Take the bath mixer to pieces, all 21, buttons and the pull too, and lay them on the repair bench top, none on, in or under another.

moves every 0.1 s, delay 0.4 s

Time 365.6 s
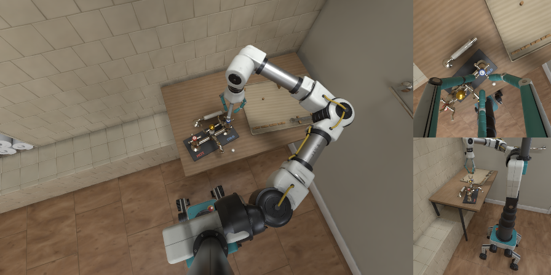C569 R530705361500600500570500429035t500476699i521512700m479512700e610649327

R500533498
R500544499
R500545499
R500539499
R499528498
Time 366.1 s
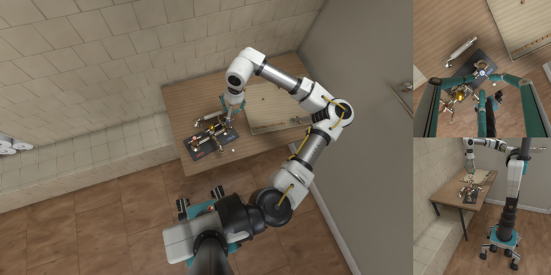C569 R530710361501600500570500429035t500476699i521512700m479512700e610651327

R499519498
hold
R499504499
hold
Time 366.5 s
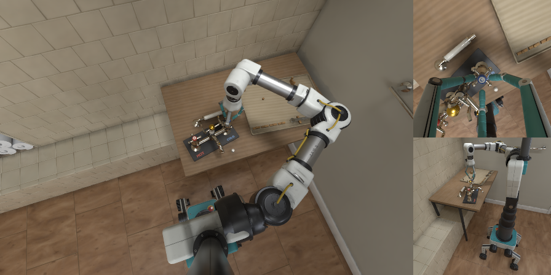C570 R530724361501600500570499429035t500476699i521512700m479512700e611656327

Rt500502500i497499500m503498500
Rt500508500i492496500m507495500
Rt500501500i498499499m502499499
Rt500506498i492495497m508495497
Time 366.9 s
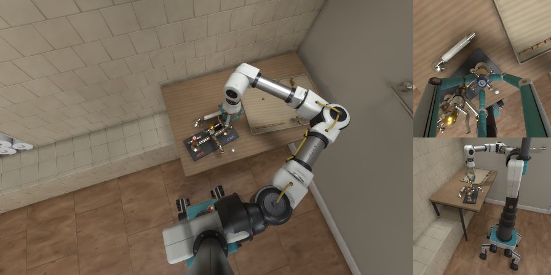C569 R530727361500600500570500429035t500476699i521512700m479512700e611657326

Rt500512496i484491494m516491494
Rt500519494i477486491m523487491
Rt500514496i480488492m518490493
Rt500510497i484491494m515492495
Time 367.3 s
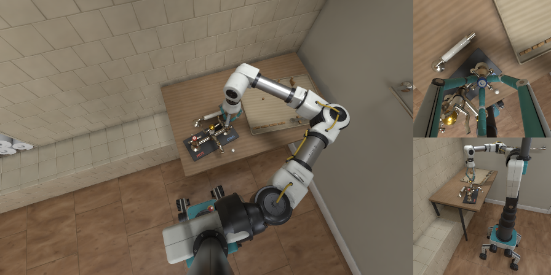C569 R530727361500600500570500429024t500480699i516509699m485509698e611657326

R499497498
R499493498
R499487498t500511497i483491494
R499475499t500512496i482490493m517492493e503490498
R500465499t500513496i480489493m518491493
R500460499
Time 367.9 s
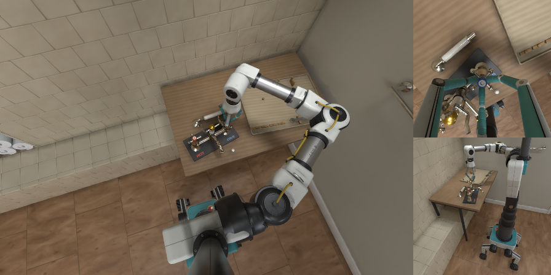C570 R530726361500600500570500429019t500484698i514508698m487507698e611657326

R501462496i480489492
R507477487
R514497475
R522518464
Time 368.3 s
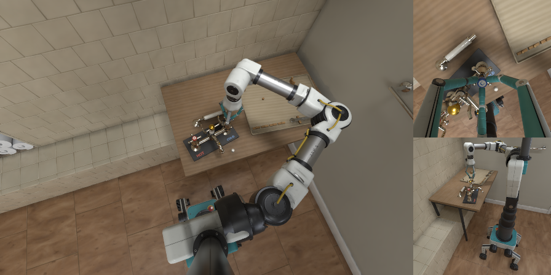C569 R530717361500600500570500429018t500484698i514508699m487507698e611653327

R527533457
R528545456
R526552458
R523557464
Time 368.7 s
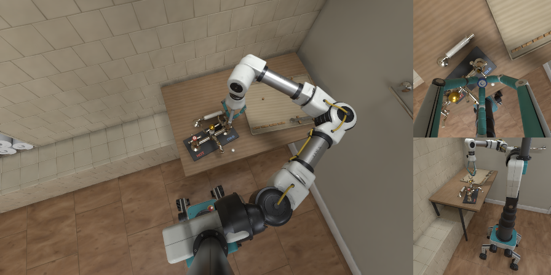C569 R534714355500600500570500429018t500484698i514508699m487507698e616653323

R519561469
R514564476m519491493
R509565482
R505559490t500513496i479489491m520491492e504510495
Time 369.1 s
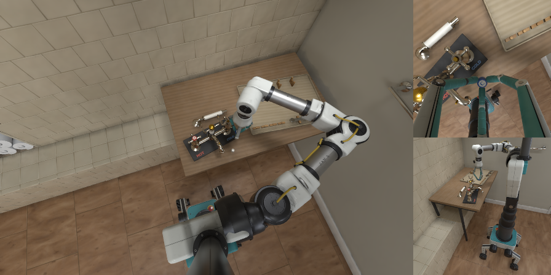C569 R543730342501600500570500429018t500484698i514508699m487507698e626657311

R502549495t500515495i476488489m523489490e500508500
R501534498i476487489
R500522498i476487490
R499511498
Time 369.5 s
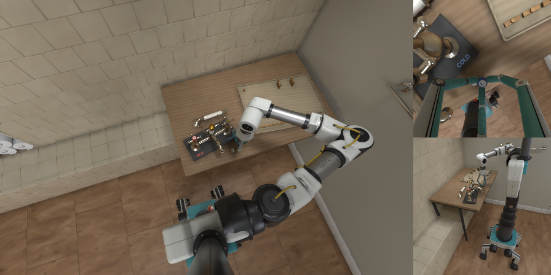C569 R547752335501600500570499429018t500484698i514508699m487507698e628662307

hold
hold
hold
Rt500512497i482490493m517490493
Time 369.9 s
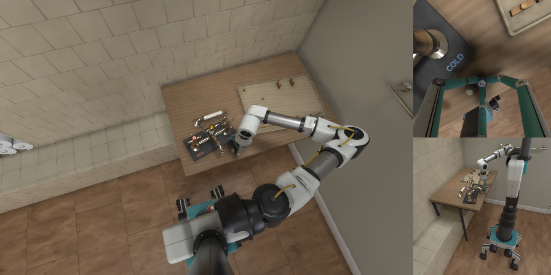C569 R547762335501600500570500429018t500484698i513508699m488508698e627663308

Rt500504499i494497498m506497498
Rt500499500i501500500m499500500
Ri501501500m499501500
Rt500498500i501501500m499501500
Rt500498500i501501500m499501500
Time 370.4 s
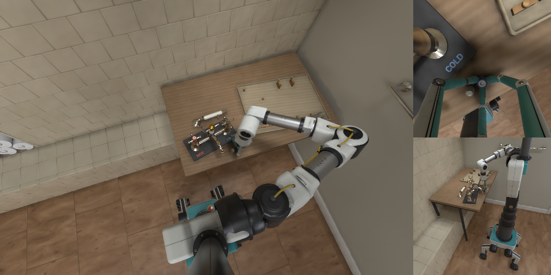C569 R547762335501600500570500429019t500483698i514508699m487508698e627664308

Rt500497500i502501500m498502500
Ri503501500m497502500
Rt500498500i503501500m496502500
Rt500498501i503501501m496501501
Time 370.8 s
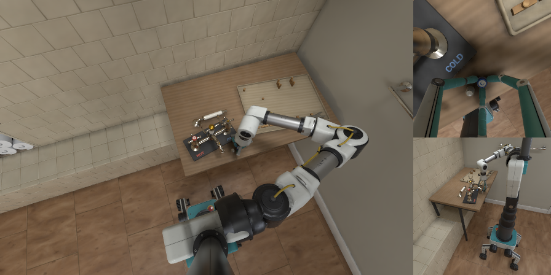C569 R547762335501600500570500429024t500481698i516510699m485509699e627663308

Rt500498501i502501500
hold
R499497499
R499491499t500499500
R499482499i501501500m499501500
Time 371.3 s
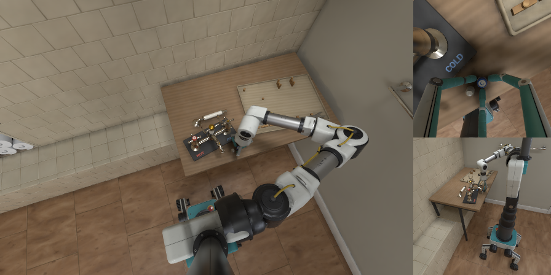C569 R547762335501600500570500429033t500477699i520512699m480512700e627663308

R499465499
R499450499500501500500
R497438499500502500500
R494434499500503500500
R488432498500504500500
